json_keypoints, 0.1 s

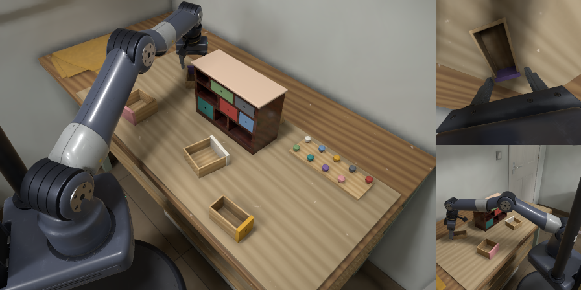R 523 545 50, 8 19 -98, -94 35 0, 70. Base. Camera 225 -510 747, 25 65 -72, 94 -35 1
{"arm": {"points": [513.9, 521.5, 167.0, 565.3, 528.8, 49.8, 480.9, 560.6, 49.5]}, "base": [0.0, 0.0, 0.000]}

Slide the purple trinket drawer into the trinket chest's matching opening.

{"arm": {"points": [514.7, 521.4, 154.8, 566.1, 528.7, 37.6, 481.8, 560.6, 37.2]}}
